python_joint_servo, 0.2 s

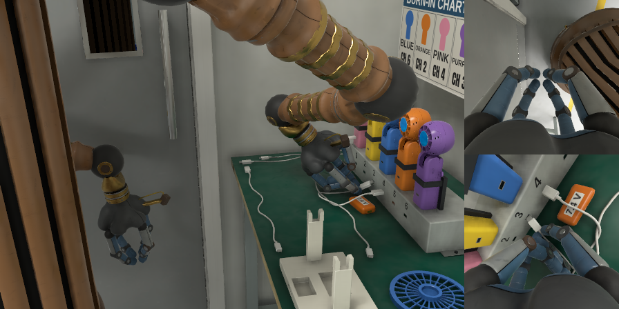R joints 8 61 -105 80 27 -97 -54, 710 -4 819, 50 -46 -73, -55 49 -68, 0, tips 0 34 115, 10 1 180, 0 -8 140, -12 0 180. L joints -34 -54 11 127 5 -66 137, 205 281 670, 16 0 -99, 34 -94 6, 16, tips 0 18 179, 18 0 178, 0 -18 179, -17 0 178. Torso joints 423. Base. Camera -193 -755 1386, 52 76 -38, 81 -58 -4
right.servo_j([0.134, 1.056, -1.827, 1.397, 0.467, -1.699, -0.943])
right.gripper.move(0.000)
right.move_thumb(0.000, 0.034, 0.115)
right.move_index(0.010, 0.001, 0.180)
right.move_middle(0.000, -0.008, 0.140)
right.move_ring(-0.012, 0.000, 0.180)
left.servo_j([-0.601, -0.939, 0.195, 2.218, 0.090, -1.147, 2.383])
left.gripper.move(0.016)
left.move_thumb(0.000, 0.018, 0.179)
left.move_index(0.018, 0.000, 0.178)
left.move_middle(0.000, -0.018, 0.179)
left.move_ring(-0.017, 0.000, 0.178)
torso.move(0.423)
base.move(0.000, 0.000, 0.000)

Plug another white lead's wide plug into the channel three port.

right.servo_j([0.146, 1.058, -1.830, 1.412, 0.469, -1.696, -0.951])
right.move_thumb(0.000, 0.033, 0.119)
right.move_index(0.016, -0.002, 0.181)
right.move_middle(-0.001, -0.015, 0.130)
right.move_ring(-0.008, 0.000, 0.178)
left.move_thumb(0.000, 0.017, 0.178)
left.move_index(0.018, 0.000, 0.179)
left.move_ring(-0.018, 0.000, 0.178)
